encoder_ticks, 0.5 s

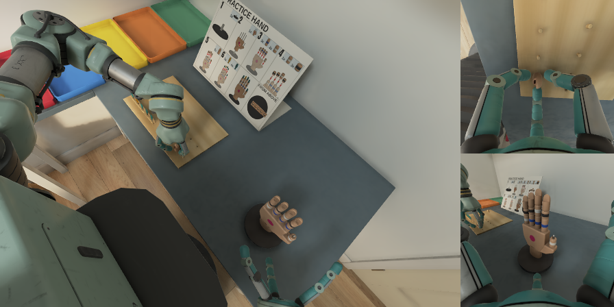R joints -26 41 -10 141 49 -12 109, 357 -145 164, 76 64 0, 56 -66 -50, 142, tips 0 -109 127, 96 55 129, -96 55 129. L joints 69 63 -92 127 -140 95 72, 355 290 29, 0 0 -100, 83 55 0, 28, tips 0 22 146, 18 -10 145, -21 -12 146. Torso joints 357. Base. Camera 199 -54 690, 38 29 -88, 75 -65 11
1750,2520,1932,3652,2600,1906,3288,142,0,-109,127,96,55,129,-96,55,129,2829,2761,998,3495,460,3129,2864,28,0,22,146,18,-10,145,-21,-12,146,357,0,0,2048

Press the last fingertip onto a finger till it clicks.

1750,2520,1932,3652,2600,1906,3287,142,0,-109,127,95,55,129,-95,55,129,2823,2761,999,3491,458,3125,2870,32,0,24,146,21,-12,146,-21,-12,146,357,0,0,2048
